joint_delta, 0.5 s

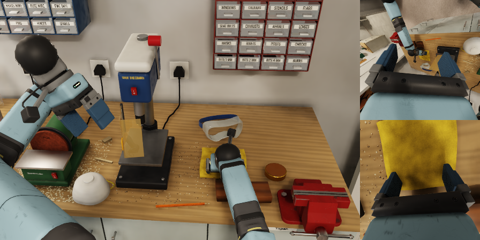R joints 75 0 -74 61 -119 60 13, 760 131 24, 42 42 -80, 72 -70 0, 94. L joints 102 36 -41 128 113 -101 121, 327 133 406, 29 -45 -85, -24 82 -52, 94. Torso joints 119. Camera 89 -453 818, 53 64 -56, 76 -65 -2

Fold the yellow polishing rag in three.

R504503498514496513521501
